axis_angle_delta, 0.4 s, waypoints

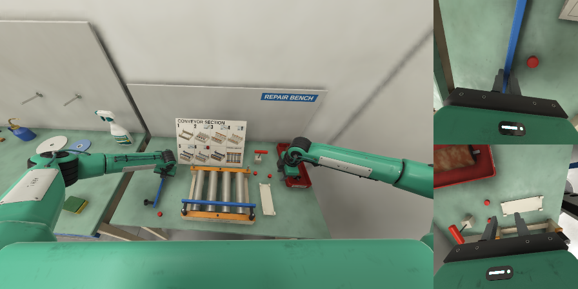R 486 -324 1031, 1 0 -100, -100 8 0, 39. L 554 313 890, 4 35 -93, -6 -93 -36, 11. Base. Camera 134 -1 1675, 65 0 -76, -1 -100 0

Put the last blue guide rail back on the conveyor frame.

right position: 0.0 0.0 0.0
left position: -0.1 0.0 6.9; rotation: 0.20 0.98 0.04 0.1; gripper: 0.0
base: 0.0 0.0 0.0
